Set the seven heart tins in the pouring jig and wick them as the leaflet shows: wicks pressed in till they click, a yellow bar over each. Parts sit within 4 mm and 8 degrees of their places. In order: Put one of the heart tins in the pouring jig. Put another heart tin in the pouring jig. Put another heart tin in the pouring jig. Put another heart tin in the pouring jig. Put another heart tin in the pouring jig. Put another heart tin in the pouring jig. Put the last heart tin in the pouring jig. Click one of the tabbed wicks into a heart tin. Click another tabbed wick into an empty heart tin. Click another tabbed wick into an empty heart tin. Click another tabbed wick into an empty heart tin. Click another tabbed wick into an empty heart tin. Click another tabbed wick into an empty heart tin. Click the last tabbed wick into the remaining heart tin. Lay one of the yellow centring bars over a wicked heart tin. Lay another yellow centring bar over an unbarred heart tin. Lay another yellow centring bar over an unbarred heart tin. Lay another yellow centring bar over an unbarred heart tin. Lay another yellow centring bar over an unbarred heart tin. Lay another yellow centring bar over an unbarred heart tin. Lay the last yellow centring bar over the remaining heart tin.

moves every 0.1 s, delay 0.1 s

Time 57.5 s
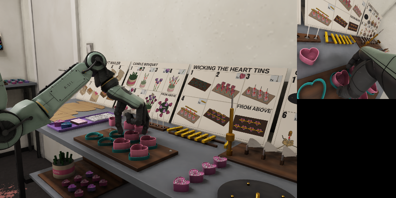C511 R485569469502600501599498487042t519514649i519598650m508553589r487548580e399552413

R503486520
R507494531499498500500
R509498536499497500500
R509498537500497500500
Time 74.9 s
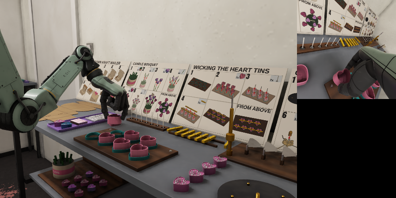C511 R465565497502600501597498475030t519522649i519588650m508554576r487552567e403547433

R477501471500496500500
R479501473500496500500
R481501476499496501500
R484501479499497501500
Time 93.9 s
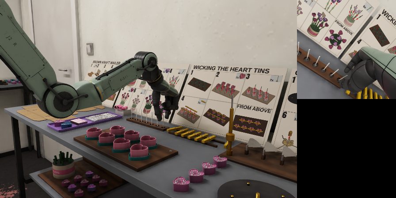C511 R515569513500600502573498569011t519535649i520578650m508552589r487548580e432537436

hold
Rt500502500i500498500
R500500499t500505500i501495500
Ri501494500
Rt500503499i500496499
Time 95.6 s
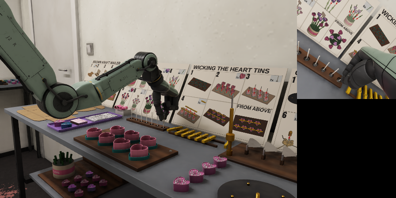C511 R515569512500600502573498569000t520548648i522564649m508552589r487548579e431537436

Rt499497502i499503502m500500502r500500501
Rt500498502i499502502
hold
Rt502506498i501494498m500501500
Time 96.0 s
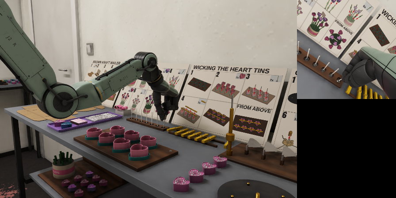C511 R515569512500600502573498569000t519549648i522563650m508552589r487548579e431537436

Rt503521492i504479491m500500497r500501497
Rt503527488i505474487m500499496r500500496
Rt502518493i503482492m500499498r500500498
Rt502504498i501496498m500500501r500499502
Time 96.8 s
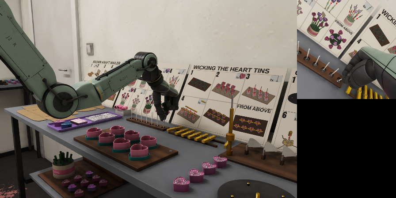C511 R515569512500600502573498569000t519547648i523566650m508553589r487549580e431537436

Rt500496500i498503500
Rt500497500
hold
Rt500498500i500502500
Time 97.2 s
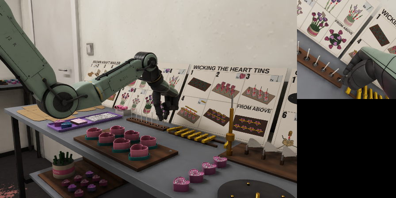C511 R515569512500600502573498569000t519543648i522569650m508553589r487549580e431537436

Rt500497500i499504500
hold
hold
Ri500501500
hold
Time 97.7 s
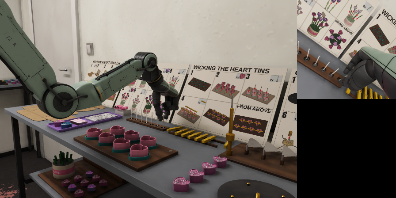C511 R515569512500600502573498569004t519540648i521573650m508553589r487549580e431537436

hold
R501500498
R501500497t500501500
Rt500504500i500496500
hold
Rt500504500
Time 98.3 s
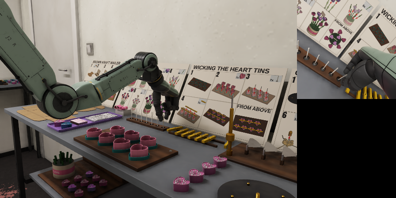C511 R516569512500600502573498569003t519541648i521573650m508553589r487549580e431537436

Rt500504500i500496500
Ri500496500
Rt500504500i500496500
Rt500504500i501495500
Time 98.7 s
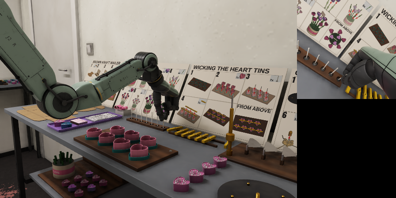C511 R516569512500600502573498569000t519546648i522567650m508553589r487549580e431537436

Rt500500499i500499500
Rt501503498i501496498m500500499r500500498
Rt501505498i501494498m500500496r500500496
Rt501506498
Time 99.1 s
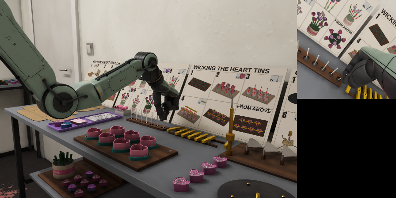C511 R516569512500600502573498569000t519546648i522565650m508553589r487549580e431537436

Rm500500496r500500496
R500499499i501495498m500500496r500500497
R500496499m500500496r500500497
R500492499m500500496r500500497
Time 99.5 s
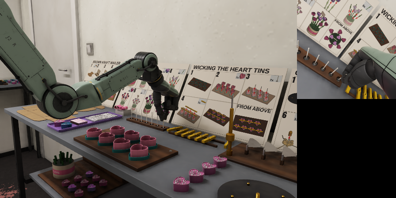C511 R516569511500600502573498569000t520547648i522565650m508553584r487549575e431537436

R501486500
R501482499m500500497r500501497
R500478497
R498477492
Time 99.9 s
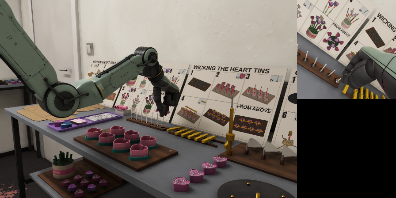C511 R516563511501600502573498569000t520547648i522565650m508553580r487549571e433536437

R494482482m500501499r500501499
R490490471
R488496464
R487499462
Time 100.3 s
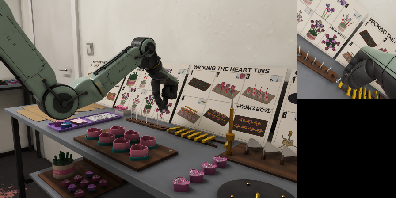C511 R513556504501600502573498569000t520547648i522565650m508554578r487550570e432538433

R488501463
R489502464
R489501465
R488501465
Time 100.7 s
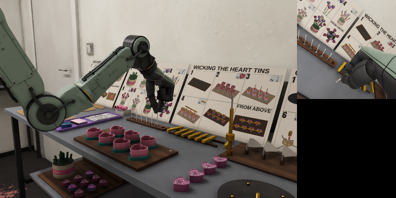C511 R508555487501600503573497569000t520547648i522565650m508554578r487551569e425544424

R488502464
R489502463
R489501464
R489500464
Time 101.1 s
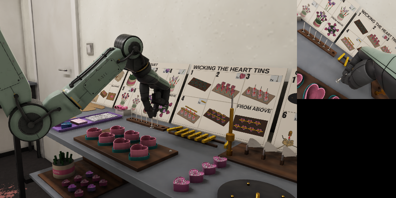C511 R503556472501600503573497569000t520547648i522565650m508554578r487551569e419547416

R488500463
R487500461
R489500463
R491501467
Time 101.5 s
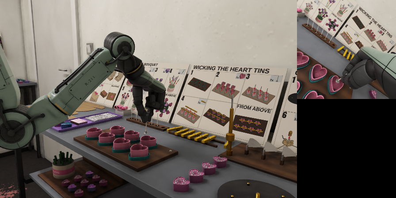C511 R498556455501600503573497569000t520547648i522565650m508554578r487551569e412550410

R493501471
R494501473
R494500476
R494501480
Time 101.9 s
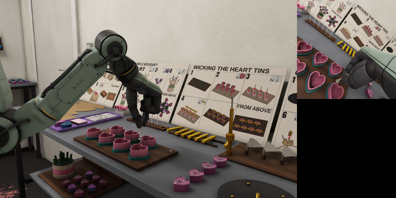C511 R494556442501600503573497569000t520547648i522565650m508554578r487551569e407551405

R495504486
R497508490
R498509495
R499507499
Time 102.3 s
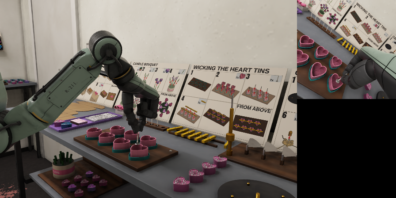C511 R492558435501600502573498569000t520547648i522565650m508554578r487551569e404552404

R500504500
R500501500
hold
hold
R500503500501500498500
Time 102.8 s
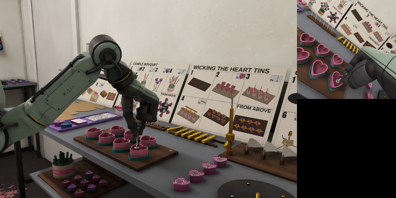C511 R492559434500600502573498569000t520547648i522565650m508554578r487551569e402552404

R499506500503500497500
R498509500504500497500
R499509500503500497500
R500508499
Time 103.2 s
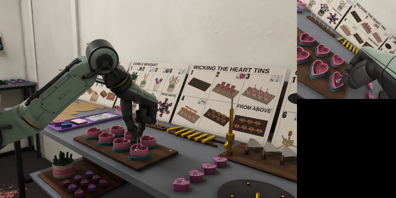C511 R492562435504600506572493569000t520547648i522565650m508554578r487551569e398552403

R501507500501500500500
hold
R500501500
hold
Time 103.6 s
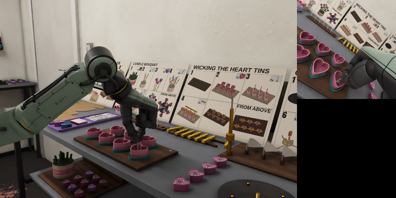C511 R492565435505600508572491569000t520547648i522565650m508554578r487551569e395552403

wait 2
R500501500
R500502501
R500503501
R500503501t502505499
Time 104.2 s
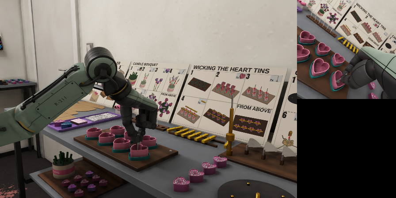C511 R492565435505600508572491569000t520547648i522565650m508554578r487551569e395552403

R500502500
R500502500
R500502500
hold
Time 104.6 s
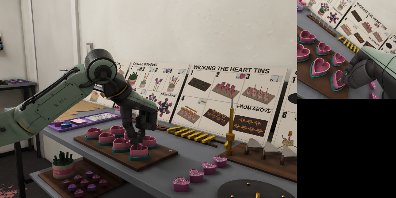C511 R492566435505600507572491569000t520547648i522565650m508554578r487551569e395553403

R499501500
R499502501
hold
hold
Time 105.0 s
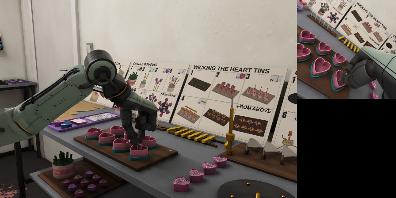C511 R491567435505600507572491569000t520547648i522565650m508554578r487551569e394553403

R500501500
hold
R500502500
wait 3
R501500500
R501499500
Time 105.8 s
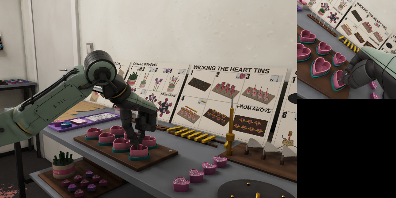C511 R491567435505600508572491569000t520547648i522565650m508554578r487551569e394553403

R501499500
R500498501
R500498501
hold
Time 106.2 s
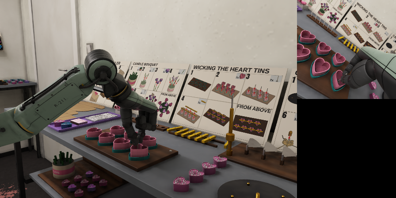C511 R492566435505600507572491569000t520547648i522565650m508554578r487551569e394553403

hold
hold
R500502500
R500503500
hold
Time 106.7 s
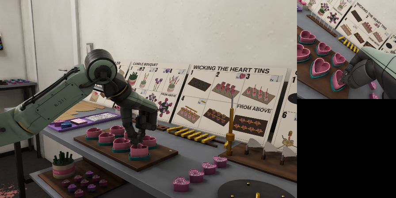C511 R492566435505600507572491569000t520547648i522565650m508554578r487551569e394553403

Rt500504499i500496499
Rt500501500i500499500
Rt500499500i500501500
hold
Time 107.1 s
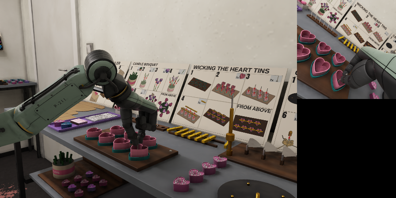C511 R492567435505600507572491569000t520546648i522565650m508554578r487551569e394553403

R500501500t501499500i500501500
Ri500502500
Rt501497500i500503500
Rt500493500i499508500m500500502r500499503
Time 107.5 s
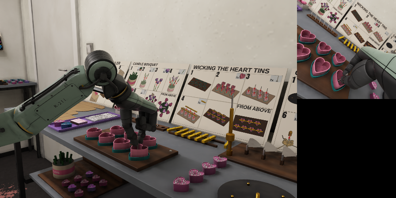C511 R492567435505600507572491569000t520545649i522566650m508554578r487551569e394553403

Rt500492500i499508500m500501504r500499506
Rt499494500i498507500m500499508r500498507
Ri499504500m500500505r500499506
Rr500499504
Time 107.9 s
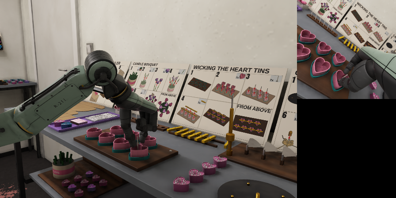C511 R492567435505600507572491569008t520537649i521574650m508554582r487549575e394553403

Rm500500503r500500503
hold
hold
R500494500m500500502
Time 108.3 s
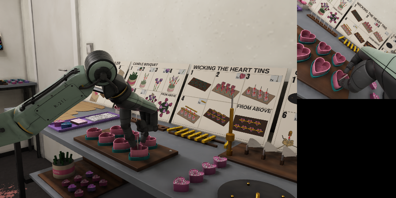C511 R492567435505600507572491569009t520536649i521576650m508553587r487548579e394553403

R501488500
R501481501m500499502
R501478504
R503484516
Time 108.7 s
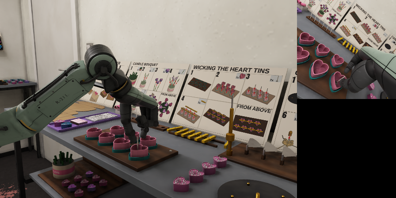C511 R492562435505600507572491569009t519536649i521576650m508553589r487548579e397552403

R506493528
R507499535
R508500536
R508500536
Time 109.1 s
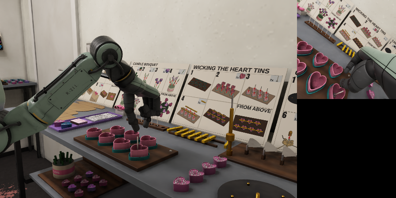C511 R494558446505600507572492569009t519536649i521576650m508552590r487548579e403552405

R507499537
R507499537
R507499537500500499500
R507499537
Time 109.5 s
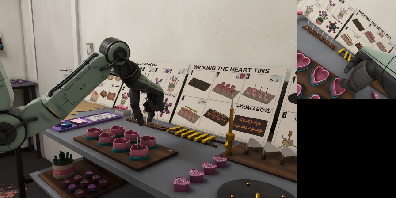C511 R497558462504600507572492569009t519536649i521576650m508552590r487548579e409551410

R507499536
R508499536
R509500537
R508501538
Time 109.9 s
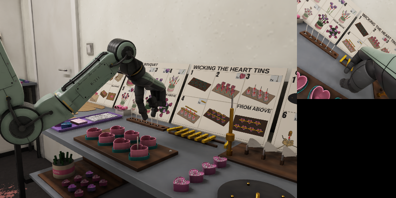C511 R501557478505600506572492569009t519536649i521576650m508552590r487548579e415548416

R508501537
R509500537
R509500537
R508500537
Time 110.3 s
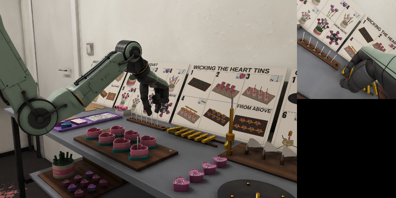C511 R505558495505600506572492569009t519536649i521576650m508552590r487548579e421545425

R507501536
R506502535
R504504532
R503512522
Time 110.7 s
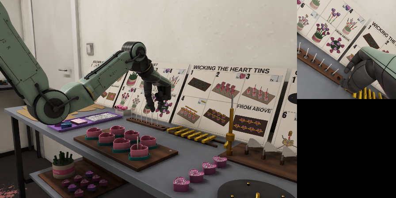C511 R508558511505600506572492569009t519536649i521576650m508552590r487548579e426540434

R502519512
R502521505
R501518501
R500513500
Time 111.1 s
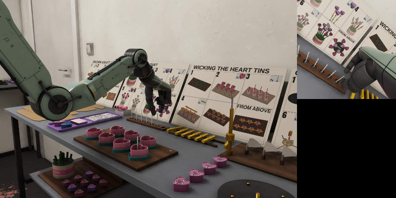C511 R509565518505600506572492569009t519536649i521576650m508552590r487548579e427539436

R500509500
R500505500
hold
hold
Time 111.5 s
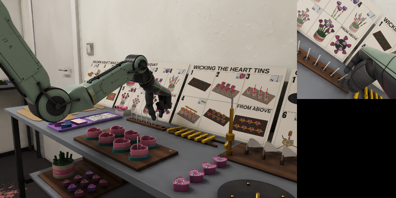C511 R509569518505600507572492569009t519536649i521576650m508552590r487548579e426540436

R501500500t500501500i500499500
Rt500505500i500496500
R501500500
Rt500504500i500496500
Rt500504500i501496500
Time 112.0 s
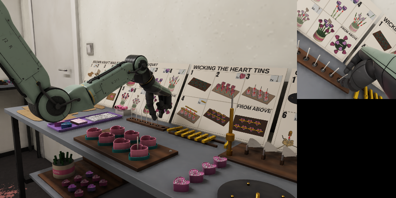C511 R509569518505600507572491569004t520540649i521573650m508552590r487548579e426540436

Rt500504500i501496500
Rt500504500i501496500
Rt500504500i500496500
Rt500504500i500496500
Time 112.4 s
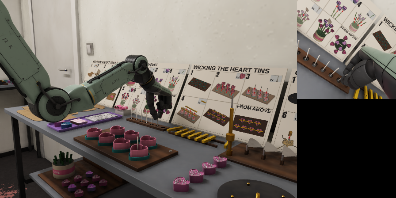C511 R509569518505600507572491569000t520544649i522569650m508552590r487548579e426540436

Rt500504500i500496500
Rt499500500
Rt500503499i501496499m500500499r500500499
Rt501506498i501494498m500499496r500500496
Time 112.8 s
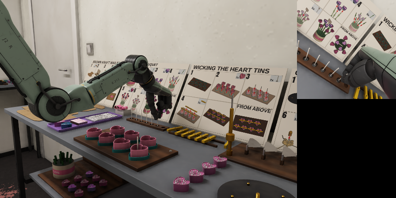C511 R509569518505600507572491569000t520547649i522566651m508552590r487548579e426540436

Ri501495498
Rt501508498i501494498m500500496r500500496
Rm500500496r500500497
Rm500500496r500500497
